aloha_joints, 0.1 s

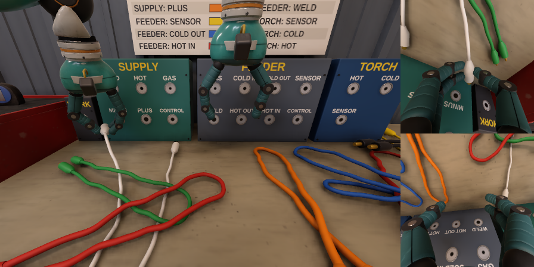R joints 116 45 -99 96 100 -69 -13, 501 -63 135, 17 -2 -99, 9 100 0, 74, tips 0 -50 146, 12 41 147, -12 41 147. L joints 83 60 -67 97 77 -86 -8, 533 224 87, 18 8 -98, -45 89 -1, 12, tips 0 18 145, 12 -12 146, -12 -10 146. Torso joints 473. Base. Head 0 23. Camera 200 0 211, 92 0 -39, 0 -100 0
[1.451, 1.044, -1.168, 1.697, 1.349, -1.508, -0.139, 0.10, 0.000, 0.018, 0.145, 0.012, -0.012, 0.146, -0.012, -0.010, 0.146, 2.032, 0.786, -1.725, 1.672, 1.749, -1.210, -0.226, 0.59, 0.000, -0.050, 0.146, 0.012, 0.041, 0.147, -0.012, 0.041, 0.147, 0.473, 0.000, 0.000, 0.000, 0.001, 0.398]

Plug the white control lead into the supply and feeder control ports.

[1.446, 1.078, -1.163, 1.710, 1.355, -1.542, -0.068, 0.00, 0.000, -0.013, 0.127, 0.012, 0.012, 0.134, -0.012, 0.017, 0.131, 1.989, 0.598, -1.699, 1.450, 1.740, -1.217, -0.280, 0.44, 0.000, -0.041, 0.146, 0.012, 0.029, 0.147, -0.012, 0.029, 0.147, 0.473, 0.000, 0.000, 0.000, 0.002, 0.397]
